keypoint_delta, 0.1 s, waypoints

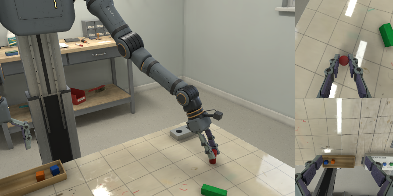R -380 368 544, 0 100 0, -86 0 -51, 106. L 218 556 794, 38 87 -32, -64 0 -77, 23. Camera 604, -2 39 92, 100 4 0

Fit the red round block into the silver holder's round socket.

R500500500501500500501500500 L493470512516499519487499483
